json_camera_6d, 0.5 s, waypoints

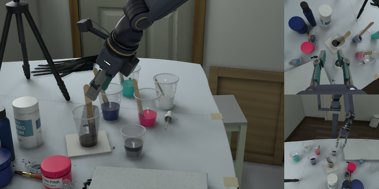R -100 -14 1021, -41 62 66, 45 -49 74, 36. Camera 629, -1 -90 -44
{"arm": {"position": [-0.100, -0.014, 1.021], "rotation": [-0.791, -0.607, 0.079, 0.452, -0.493, 0.744], "gripper": 0.036}}

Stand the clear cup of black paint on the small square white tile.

{"done": true}
